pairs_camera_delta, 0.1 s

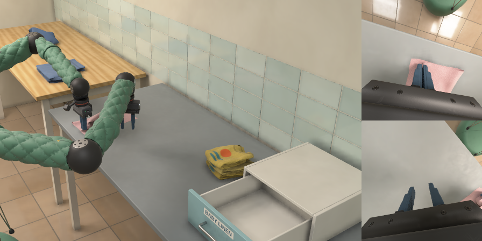R -235 25 1965, -1 89 45, -100 -3 5, 36. L -467 32 2137, -1 89 45, -60 -36 71, 2. Base. Camera 1020, 1 -89 -45

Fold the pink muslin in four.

R: position x=+0 y=+0 z=+0 | L: position x=+1 y=+4 z=+0 rotation rx=+0.0 ry=+0.0 rz=-0.1 grip=-2 | base forward=+0 left=+0 turn_left=+0.0
